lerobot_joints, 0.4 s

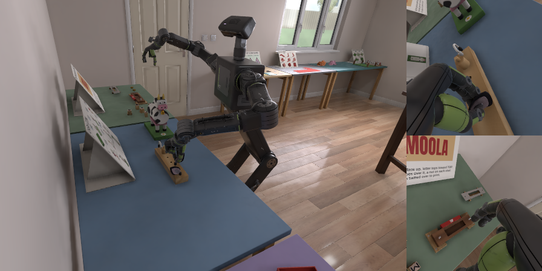R joints 142 79 -120 103 -116 94 -114, 448 -515 331, 6 -7 -100, 64 -76 9, 76, tips 15 1 124, 24 92 125, 6 92 125, -10 41 66, -22 39 60. L joints 77 74 -90 92 122 -62 -73, 428 342 74, 0 -1 -100, -20 98 0, 3, tips 15 -38 124, 23 -57 125, 7 -55 125, -10 -40 59, -21 -41 54. Torso joints 454. Base. Camera 617 1206 650, -29 -84 -46, -95 30 6
{"right_j1.pos": 141.9, "right_j2.pos": 78.6, "right_j3.pos": -119.7, "right_j4.pos": 103.1, "right_j5.pos": -116.1, "right_j6.pos": 93.5, "right_j7.pos": -114.1, "right_grip.pos": 79, "right_thumb_x.pos": 14.8, "right_thumb_y.pos": 1.2, "right_thumb_z.pos": 123.9, "right_index_x.pos": 23.6, "right_index_y.pos": 92.4, "right_index_z.pos": 125.3, "right_middle_x.pos": 5.9, "right_middle_y.pos": 92.4, "right_middle_z.pos": 125.1, "right_ring_x.pos": -10.3, "right_ring_y.pos": 40.7, "right_ring_z.pos": 65.8, "right_little_x.pos": -21.6, "right_little_y.pos": 39.3, "right_little_z.pos": 59.6, "left_j1.pos": 76.5, "left_j2.pos": 74.1, "left_j3.pos": -90.3, "left_j4.pos": 91.8, "left_j5.pos": 122.5, "left_j6.pos": -61.7, "left_j7.pos": -73.4, "left_grip.pos": 3, "left_thumb_x.pos": 15.1, "left_thumb_y.pos": -38.0, "left_thumb_z.pos": 124.1, "left_index_x.pos": 23.5, "left_index_y.pos": -56.7, "left_index_z.pos": 124.9, "left_middle_x.pos": 6.7, "left_middle_y.pos": -55.3, "left_middle_z.pos": 125.3, "left_ring_x.pos": -10.0, "left_ring_y.pos": -40.0, "left_ring_z.pos": 59.3, "left_little_x.pos": -21.1, "left_little_y.pos": -40.7, "left_little_z.pos": 53.8, "t1.pos": 454.1, "forward.pos": 0.0, "left.pos": 0.0, "turn_left.pos": 0.0}

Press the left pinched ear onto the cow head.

{"right_j1.pos": 141.8, "right_j2.pos": 78.7, "right_j3.pos": -119.7, "right_j4.pos": 103.1, "right_j5.pos": -116.2, "right_j6.pos": 93.4, "right_j7.pos": -114.0, "right_grip.pos": 79, "right_thumb_x.pos": 14.8, "right_thumb_y.pos": 1.5, "right_thumb_z.pos": 123.9, "right_index_x.pos": 23.5, "right_index_y.pos": 92.4, "right_index_z.pos": 125.3, "right_middle_x.pos": 5.8, "right_middle_y.pos": 92.4, "right_middle_z.pos": 125.0, "right_ring_x.pos": -10.4, "right_ring_y.pos": 40.5, "right_ring_z.pos": 65.4, "right_little_x.pos": -21.3, "right_little_y.pos": 39.3, "right_little_z.pos": 59.7, "left_j1.pos": 85.6, "left_j2.pos": 73.9, "left_j3.pos": -85.5, "left_j4.pos": 98.8, "left_j5.pos": 120.2, "left_j6.pos": -69.5, "left_j7.pos": -59.0, "left_grip.pos": 0, "left_thumb_x.pos": 17.8, "left_thumb_y.pos": -59.3, "left_thumb_z.pos": 115.5, "left_index_x.pos": 22.0, "left_index_y.pos": -47.8, "left_index_z.pos": 121.4, "left_middle_x.pos": 5.5, "left_middle_y.pos": -44.1, "left_middle_z.pos": 119.7, "left_ring_x.pos": -10.0, "left_ring_y.pos": -41.1, "left_ring_z.pos": 57.1, "left_little_x.pos": -21.1, "left_little_y.pos": -40.6, "left_little_z.pos": 52.0, "t1.pos": 454.8, "forward.pos": 0.0, "left.pos": 0.0, "turn_left.pos": 0.0}
